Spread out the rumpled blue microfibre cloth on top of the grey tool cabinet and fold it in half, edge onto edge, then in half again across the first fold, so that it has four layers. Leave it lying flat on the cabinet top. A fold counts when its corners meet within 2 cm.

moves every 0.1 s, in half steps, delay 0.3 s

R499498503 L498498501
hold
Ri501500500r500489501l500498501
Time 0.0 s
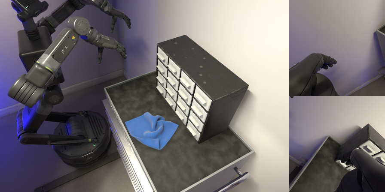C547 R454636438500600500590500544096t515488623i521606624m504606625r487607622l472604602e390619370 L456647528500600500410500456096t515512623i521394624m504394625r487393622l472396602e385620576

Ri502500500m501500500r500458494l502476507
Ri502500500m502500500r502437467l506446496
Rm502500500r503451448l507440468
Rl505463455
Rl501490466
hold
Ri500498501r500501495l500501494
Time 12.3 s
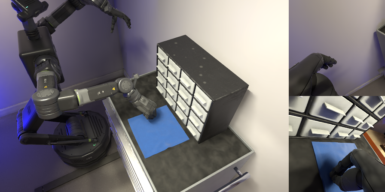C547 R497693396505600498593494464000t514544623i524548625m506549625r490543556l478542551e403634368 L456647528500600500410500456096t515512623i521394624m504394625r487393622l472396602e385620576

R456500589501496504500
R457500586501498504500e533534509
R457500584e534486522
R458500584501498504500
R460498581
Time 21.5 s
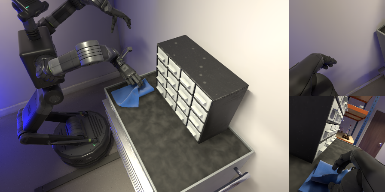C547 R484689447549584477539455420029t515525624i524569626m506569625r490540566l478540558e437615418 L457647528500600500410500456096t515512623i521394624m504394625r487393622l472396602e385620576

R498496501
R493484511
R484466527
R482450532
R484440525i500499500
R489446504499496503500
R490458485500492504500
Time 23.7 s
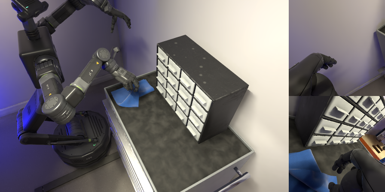C547 R475676425513599498592488462028t515525624i524568625m506568625r490540566l478539559e409645369 L456647528500600500410500456096t515512623i521394624m504394625r487393622l472396602e385621576

Re497520503
hold
R498496501498500501500
hold
hold
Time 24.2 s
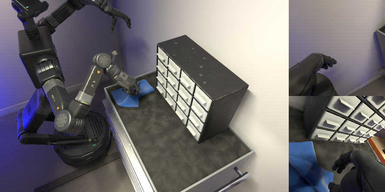C547 R474677420503600499596496474028t515525624i524568625m506568625r490540566l478539559e411669370 L457647528500600500410500456096t515512623i521394624m504394625r487393622l472396602e385620576

hold
hold
R499496503
hold
R499496503
R499496503
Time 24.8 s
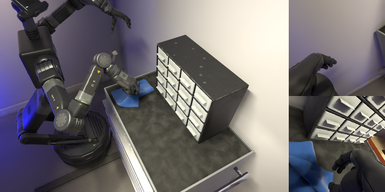C547 R474677420503600499596497474028t515525624i524568625m506568625r490540566l478539559e411668370 L457647528500600500410500456096t515512623i521394624m504394625r487393622l472396602e385620576

hold
hold
R505518496500494500500
R513538489502488499500
R517554483502484499500
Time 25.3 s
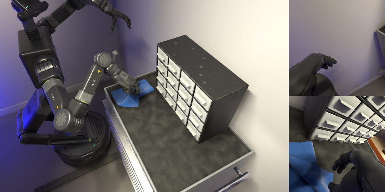C547 R474677420503600499596497474028t515525624i524568625m506568625r490540566l478539559e411667370 L457647528500600500410500456096t515512623i521394624m504394625r487393622l472396602e385620576

R516554481499484498500
R512548487499488498500
R508540493499492498500
R503530497
R500524500
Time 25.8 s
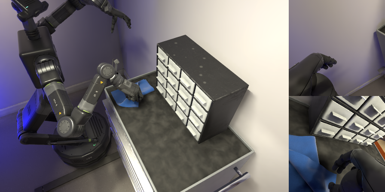C547 R478688417503600500599497484028t515525624i524568625m506568625r490540566l478539559e408682373 L457647528500600500410500456096t515512623i521394624m504394625r487393622l472396602e385620576

R498512501
Rt500502500i500497500m500498500
R496504501t500504500i500495500m500495500
R496504501i500494500
R494504502i500494500m500495500
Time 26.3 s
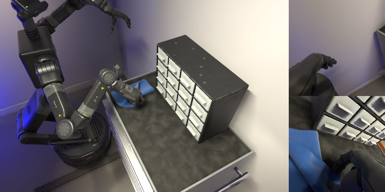C547 R479693416504600500599496487027t515526624i524568626m506568625r490540566l478539559e405689374 L456647528500600500410500456096t515512623i521394624m504394625r487393622l472396602e385620576

R494504502t500503500i500494500m500495500
R492504503t500503500i500494499
R492504503t500503500i500494499m500496500
R492504503t500503500i500495500m500496500
R493504505i500496500m500496500
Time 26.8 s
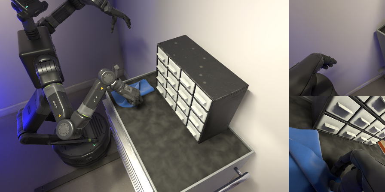C547 R478693416504600500599496487015t515530624i524559626m506560625r490540566l478539559e405689374 L456647528500600500410500456096t515512623i521394624m504394625r487393622l472396602e385620576

R493504505t500502500i500495500m500496500
R492504503t500503501i500495500m500496501
R491504503i500495499m500496500
R491504503t500504501i499495499m500495500
Rt500506500m500493499
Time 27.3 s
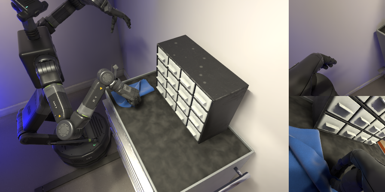C547 R477693416505600500599495487004t515535624i524552626m506555625r490540566l478539559e404690374 L456647528500600500410500456096t515512623i521394624m504394625r487393622l472396602e385620576

R493502505t500503500i499498500m500497499
R485488510t500509497i498494498m499494497r500500499
R476470515t501515495i497491497m499491496r500500497l501500498e507468489
R474458516t501519493i497490496m499489495e506454481
R476458515m499491495r500500497l501500497e507456485
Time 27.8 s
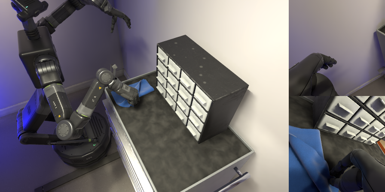C547 R475693417504600500599496487001t515536626i525550626m507553627r490540566l478539559e404690374 L456647528500600500410500456096t515512623i521394624m504394625r487393622l472396602e385620576

R485472510r500500497
Rr500500497l501500498
Rr500500497l500500498
Rr500500497l500500498
Rl500500498
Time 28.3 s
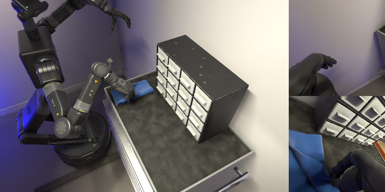C547 R471685420504600500599496487000t515536625i525550626m507551626r490540562l479540556e405682371 L456647528500600500410500456096t515512623i521394624m504394625r487393622l472396602e385620576

Rr500501498l500501498
R493494505500504500500l500501498
R488488509499514498500r500501498
R482482515497524497500r499501499l500501499e507446485
R475478520496532495500l500501499e510420481
R472476523495536493500r500502499
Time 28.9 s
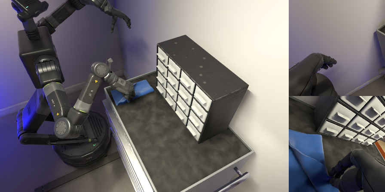C547 R471685420504600500599496486000t515536625i525550626m507551626r490541558l479540552e406682371 L456647528500600500410500456096t515512623i521394624m504394625r487393622l472396602e385620576

R472478523495538493500
R473482521496534495500
R477486517496532495500
R478492515498528494500
R477496517498528494500e508394523
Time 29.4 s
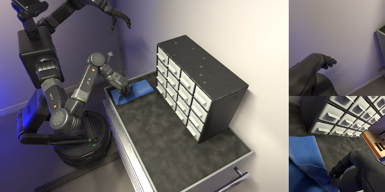C547 R466681424508600495591491460000t515536625i525549625m507551626r490543556l478542551e409662368 L456647528500600500410500456096t515512623i521394624m504394625r487393622l472396602e385620576

R473504521499530496500e509382537
R469508524496534495500e518374555
R469514524496534495500e522392566
R474514522498532494500e523410568
R478514517499528496500e518430566
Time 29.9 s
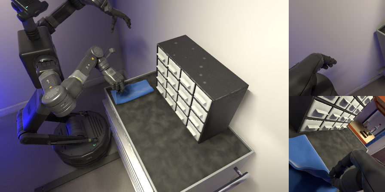C547 R459680428511599489575485436000t514537625i525549625m507552626r490543556l478542551e413626377 L457647528500600500410500456096t515512623i521394624m504394625r487393622l472396602e385620576

R478518515499522496500e517440564
R476522515499518498500e519458557
R479522512499516498500
R485518510499512498500t503515495i497494498m499493496r499500501
Rt502505498i499504500m500502498r500498503l501498502
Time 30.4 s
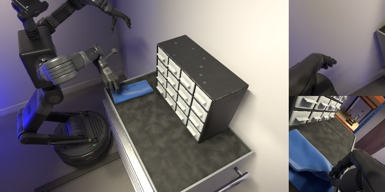C547 R454684432512598484558480421000t514537625i525549625m507552626r490543556l478542551e417610391 L457647528500600500410500456096t515512623i521394624m504394625r487393622l472396602e385620576

Rt502493499i500514501m500512499r500498506l500499504
Rt502488500i500517501m500515499l500499505
Rt501487500i500517500m500513500l500499504
Rt500493500i499508499m500506500r500500502l500500502
Rt500498500r500500502l500500502
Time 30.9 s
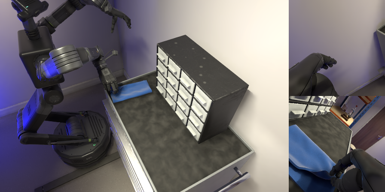C547 R451688434511598482551479417003t514537624i524554626m507557625r490541559l479540553e421607398 L457647528500600500410500456096t515512623i521394624m504394625r487393622l472396602e385620576

Rr500500502
Ri500499500r500500502
Rr500500502l501500501
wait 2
R493486509l500499501
R486468525
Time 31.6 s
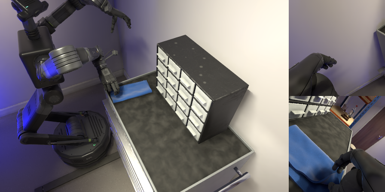C547 R451688434511598483551479417028t515525624i524568625m507569625r490541566l479540559e421607398 L457647528500600500410500456096t515512623i521394624m504394625r487393622l472396602e385620576

R482450532
R486438526
R499442515501496502500
R516456503503488503500
R533472496507478506500
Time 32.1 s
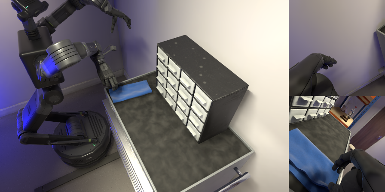C547 R449682438511598482551479417028t515525624i524568625m507569625r490541566l479539560e419603401 L457647528500600500410500456096t515512623i521394624m504394625r487393622l472396602e385620576

R545482494509468507500
R555486494509464507500
R561488499509462507500
R558492502507462506500
R544496505504460505500
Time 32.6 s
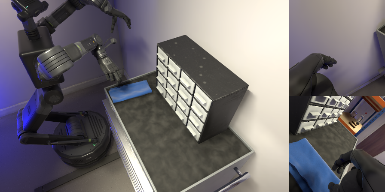C547 R456673439509599489566486426028t515525624i524568625m507569625r490541566l479539560e414605392 L457647528500600500410500456096t515512623i521394624m504394625r487393622l472396602e385620576

R532500505501460504500
R526502507501460502500
R527504509501460502500
R527504509501460502500
R529504509501460502500
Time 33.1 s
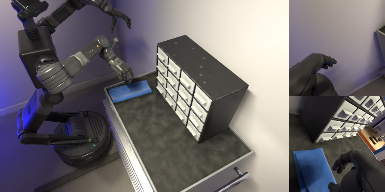C547 R468673439506600496587493452028t515525624i524568625m507569625r490541566l479539560e412616382 L457647528500600500410500456096t515512623i521394624m504394625r487393622l472396602e385620576

R531504510501460502500e502548478
R532504512501460502500e505542483
R531504510501460502500
R531502510501460502500
R529504510501462504500
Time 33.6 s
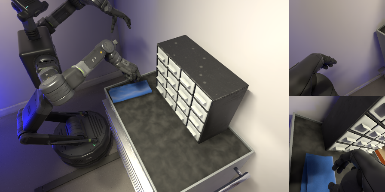C547 R476674442504600498599496485028t515525624i524568625m507569625r490541566l479539560e412625376 L457647528500600500410500456096t515512623i521394624m504394625r487393622l472396602e385620576

R529504510501462504500
R529504510503462501500
R522502507502472499500
R510498503502486499500
hold
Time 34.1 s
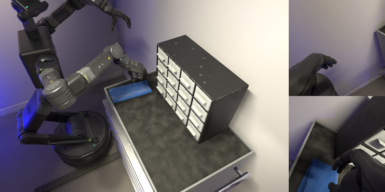C547 R484676444501600499598499519028t515525624i524568625m507569625r490541566l479539560e413630375 L457647528500600500410500456096t515512623i521394624m504394625r487393622l472396602e385620576

hold
hold
hold
hold
R496500501
R494500502498500501500
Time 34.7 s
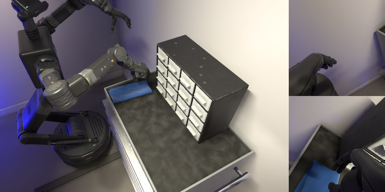C547 R487676445501600501596499529028t515525624i524568625m507569625r490541566l479539560e414632375 L457647528500600500410500456096t515512623i521394624m504394625r487393622l472396602e385620576

hold
hold
hold
R505498502500492500500
R510500503500484500500
R510500503
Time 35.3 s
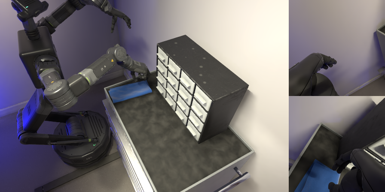C547 R486677445501600500596499529028t515525624i524568625m507569625r490541566l479539560e414631375 L457647528500600500410500456096t515512623i521394624m504394625r487393622l472396602e385620576

R503498501
hold
hold
hold
R476502488501504502500t500503500i500497500m500498500
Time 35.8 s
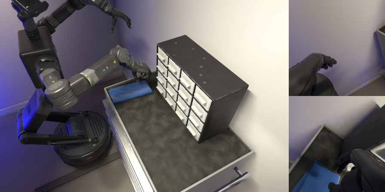C547 R488677445501600500594499535028t515525624i524568625m507569625r490541566l479539560e415631376 L457647528500600500410500456096t515512623i521394624m504394625r487393622l472396602e385620576

R454510472501510502500t500505500i500495500m500495500
R431516457500518500500i500495500
R421518453500522500500t500504500i500495500m500495500
R416518452500522500500t500504500i500495500m500495500e485696495
R421520455498520501500t500504500i500495500m500495500
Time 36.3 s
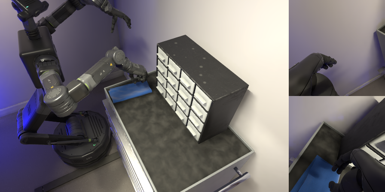C547 R483678441500600500595500531021t515528624i524564625m507565625r490541566l479539560e412637372 L457647528500600500410500456096t515512623i521394624m504394625r487393622l472396602e385620576

R434520460499518503500t500504500i500495500m500495500
R448518468499512503500t500504500i500495500m500495500
R461522476t500504500i500495500m500495500
R470526481t500504500i500494500m500495500e467544502
R481528490498502501500t500505500m500495500e469524497
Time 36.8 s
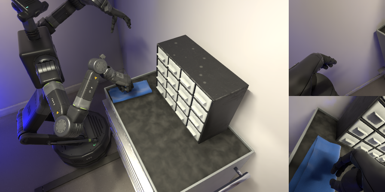C547 R465684430500600502599499514008t515534624i524557626m507558625r490541566l479539560e407678371 L457647528500600500410500455096t515512623i521394624m504394625r487393622l472396602e385621576

R490524497t500505500e476510494
R495514504m500499500
R496504508t500505499i499497499m499497499l500500499
R498498511t501510496i498492497m499494497r500500497l501501498
R498498511t501514494i497490496m499492496l501500497
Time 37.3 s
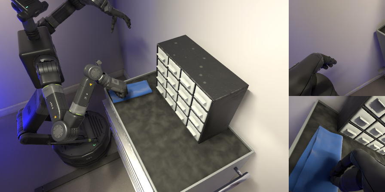C547 R460690426500600501599500512000t515540625i524551626m507551626r490541566l479539560e400688371 L456647528500600500410500456096t515512623i521394624m504394625r487393622l472396602e385620576

R495498510r500500497l501501497
R495498510r500500497
R495496510r500500497l500500498
R498498511r500500497l500500498
R498498511r500500497l500500498
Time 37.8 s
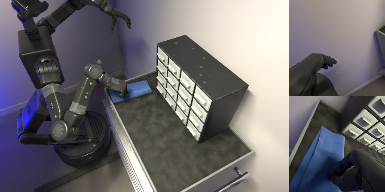C547 R459691429500600500599500512000t515543624i524549625m506549625r490541562l479540556e401687371 L456647528500600500410500456096t515512623i521394624m504394625r487393622l472396602e385620576

R497498510i498494497m500495497l500501498
Rt501510496i498493497r500501497l500501498
R497498503t502513495i498492497m499494497l500501498
Rm499494497
Rt501509497i498497498m499496498r499501498l500501498
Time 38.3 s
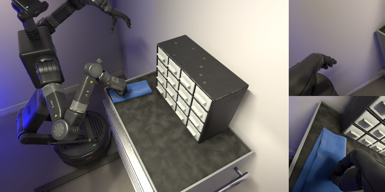C547 R459691431500600500599500512000t515543624i524549625m506549625r490541558l479540553e402685371 L457647528500600500410500456096t515512623i521394624m504394625r487393622l472396602e385620576

Rt500502500i498501500m501500500r499502499l500501499
Rt500501499i499502500m500501500r500500502l500500502
Rr500499504l501499504
R499496503r500499505l501498504
Rt501504499m500499500
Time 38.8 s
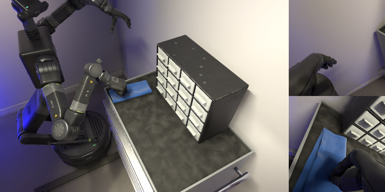C547 R459691431500600500599500512000t515541624i523548625m506549625r490543556l478542551e402685370 L456647528500600500410500456096t515512623i521394624m504394625r487393622l472396602e385621576

Rr500500501
R499498503
Rt500504499
hold
R498500501
R498504501
R499504503i501499499m500498499
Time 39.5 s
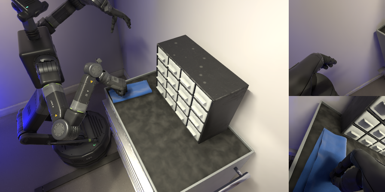C547 R459691431500600501599500512000t514540624i523548625m506549625r490541561l479540555e402685370 L456647528500600500410500456096t515512623i521394624m504394625r487393622l472396602e385621576

R498502505t501509497i500496498m500496498
R496498508t502514495i499494498m500494497r500501498l500501499
R497498510i498495498r500501497l500501498
R497498510t502515495
R497498510r500501497l500501498
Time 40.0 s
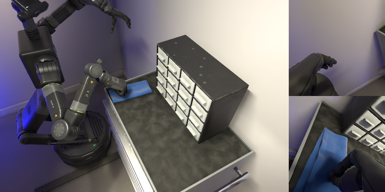C547 R459692431500600501599500512000t514540624i524546624m506549625r490541561l479540555e402685371 L456647528500600500410500456096t515512623i521394624m504394625r487393622l472396602e385620576

R497496510l500501498
R497496510i497493497m499494497
hold
R498498505
hold
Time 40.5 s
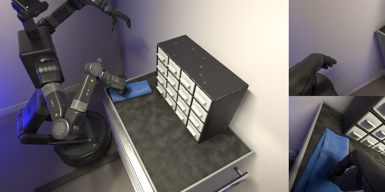C547 R459692433500600500599500512000t515542624i524548625m507549625r490543556l478542552e403683370 L456647528500600500410500456096t515512623i521394624m504394625r487393622l472396602e385620576

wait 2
R497498503
R496498508
R495498510
R495496510
R495496508
